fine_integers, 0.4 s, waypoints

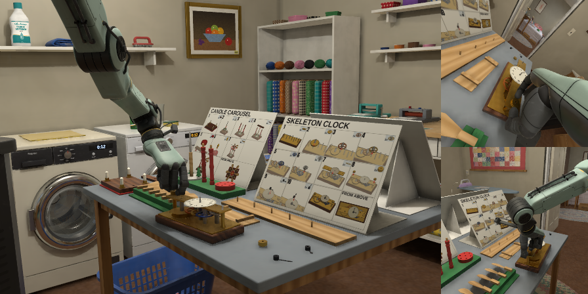R 568 98 73, 1 0 -100, -42 -91 0, 15, tips 21 33 127, 23 79 130, 8 54 75, -14 51 67. Base. Camera -456 -642 415, 86 49 -16, 49 -87 -3
56807,9839,7297,-30647,6820,-84,1450,2121,3313,12724,2317,7935,12975,832,5411,7545,-1422,5120,6703,0,0,0

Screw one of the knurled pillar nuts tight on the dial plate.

56810,9791,7257,-31316,2908,46,1538,2221,3212,12824,2248,8109,13025,833,5305,8653,-1298,4815,7810,3,0,2
